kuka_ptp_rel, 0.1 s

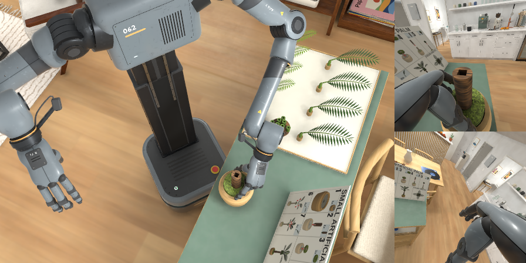R joints -7 73 41 120 -101 92 -163, 423 -361 556, 0 0 -100, 100 0 0, 96, tips 17 -13 122, 29 106 123, 6 107 125, -18 107 121. L joints 20 47 -60 96 51 -22 35, 486 76 109, -20 -48 -86, -93 37 1, 58, tips 17 4 124, 28 -95 126, 6 -45 64, -13 -42 56. Torso joints 937. Base. Camera 867 -143 1417, -43 12 -89, 42 90 -8

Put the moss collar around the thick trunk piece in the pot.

R: PTP_REL {A1 -0.02, A2 -0.02, A3 0.06, A4 0.05, A5 0.01, A6 0.03, A7 0.01}
L: PTP_REL {A1 -0.04, A2 0.03, A3 0.02, A4 0.05, A5 -0.04, A6 0.00, A7 0.02}
L: GRIP(57.3)
L: SET_thumb({thumb_x 0.0, thumb_y 3.0, thumb_z -0.5})
L: SET_index({index_x 0.5, index_y -3.1, index_z -0.5})
